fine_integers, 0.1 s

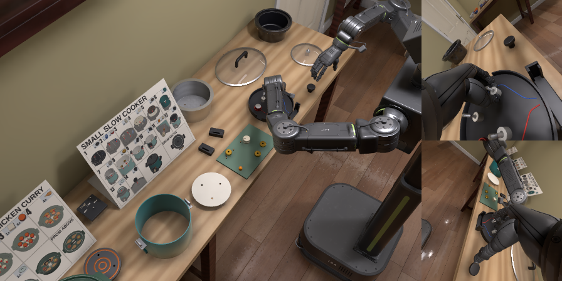R 384 -61 201, 0 0 -100, 34 94 0, 81, tips 13 -10 103, 18 89 104, 3 90 105, -11 90 102, -24 88 86. L 527 26 42, -2 -3 -100, -26 97 -2, 12, tips 13 -28 104, 20 -52 105, 5 -52 105, -9 -36 48, -18 -36 43. Base. Camera 28 1213 1399, 36 -48 -80, -81 -59 0
38380,-6094,20080,5430,30925,-16,8060,1263,-1041,10328,1771,8914,10422,333,8964,10523,-1053,9007,10213,-2369,8797,8568,52699,2555,4181,4025,-30893,367,1162,1289,-2765,10374,1967,-5223,10524,481,-5151,10476,-883,-3583,4751,-1850,-3556,4269,0,0,0

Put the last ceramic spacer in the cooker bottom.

38367,-6083,20082,5433,30938,-12,8060,1253,-1026,10332,1776,8898,10428,330,8947,10526,-1056,8989,10218,-2368,8783,8577,52677,2555,3410,4023,-30898,359,0,1310,-3426,10173,1916,-4802,10385,481,-4822,10308,-891,-3589,4763,-1815,-3555,4258,11,-2,0
